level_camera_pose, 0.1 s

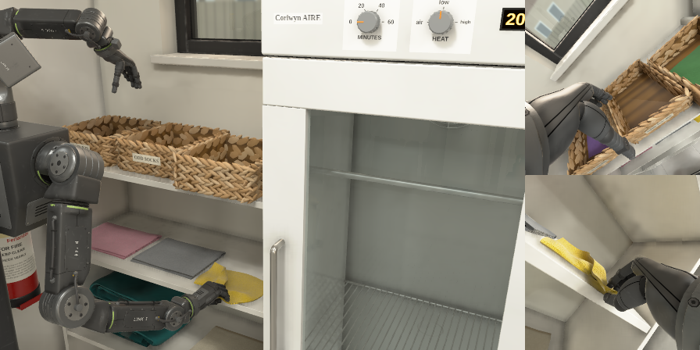R -131 815 1282, 50 67 55, 46 -74 49, 2, tips 13 33 103, 17 48 105, 4 47 104, -11 45 103, -24 46 92. L -397 212 1447, 0 100 0, -48 0 -88, 81, tips 13 10 103, 18 -89 104, 3 -90 105, -11 -90 102, -24 -88 86. Camera 1685, 0 32 95, 100 1 0
R467704571550567555546426549002t500500500i500500500m500500500r500500500l500500500 L401553612500600500452500412081t500500500i500500500m500500500r500500500l500500500

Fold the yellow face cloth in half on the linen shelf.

R467703571550567555546426549000t502514495i499492498m500495499r500498500l500499500
